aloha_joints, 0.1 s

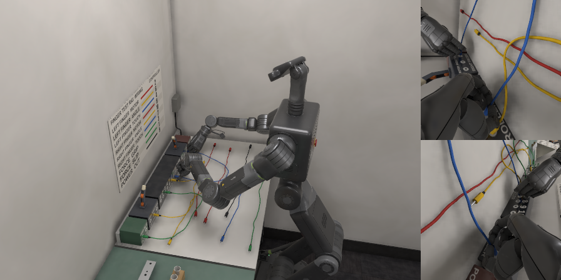R joints 36 32 -29 65 76 -59 -114, 588 -272 31, 63 -5 -78, -12 98 -16, 0, tips 19 36 106, 21 52 107, 7 43 71, -10 40 63, -21 39 56. L joints 45 10 -62 74 30 -48 -42, 560 -29 29, 59 21 -78, -12 98 17, 0, tips 19 -36 106, 20 -52 107, 7 -43 71, -10 -40 63, -21 -39 57. Torso joints 366. Base. Camera -180 1482 1296, 29 -80 -53, -94 -34 -1
[0.782, 0.177, -1.089, 1.284, 0.521, -0.846, -0.739, 0.00, 0.019, -0.036, 0.106, 0.020, -0.052, 0.107, 0.007, -0.043, 0.071, -0.010, -0.040, 0.063, -0.021, -0.039, 0.057, 0.623, 0.566, -0.498, 1.143, 1.319, -1.035, -1.998, 0.00, 0.019, 0.036, 0.106, 0.021, 0.052, 0.107, 0.007, 0.043, 0.071, -0.010, 0.040, 0.063, -0.021, 0.039, 0.056, 0.366, 0.000, 0.000, 0.000]

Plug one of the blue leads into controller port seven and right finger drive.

[0.802, 0.167, -1.086, 1.236, 0.551, -0.824, -0.770, 0.00, 0.019, -0.043, 0.102, 0.021, -0.047, 0.104, 0.007, -0.043, 0.068, -0.010, -0.040, 0.060, -0.020, -0.039, 0.054, 0.655, 0.544, -0.503, 1.095, 1.318, -1.036, -2.017, 0.00, 0.018, 0.044, 0.103, 0.021, 0.046, 0.104, 0.007, 0.043, 0.069, -0.010, 0.040, 0.060, -0.020, 0.040, 0.055, 0.366, 0.000, 0.000, -0.001]
